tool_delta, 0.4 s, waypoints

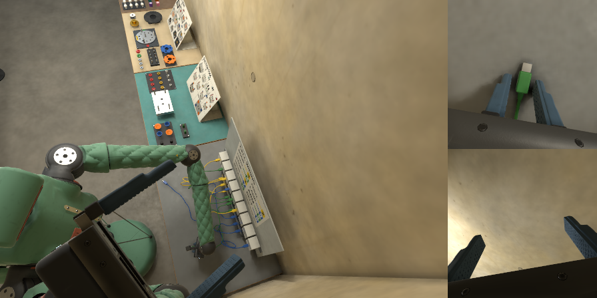R -1 253 48, 76 0 65, 60 36 -71, 110. L -18 1596 133, -34 94 5, 13 0 99, 31. Base. Camera 2463, 9 89 45, 100 -10 0

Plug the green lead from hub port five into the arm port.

R500500500500499500500 L500500500500501500469 B500500500
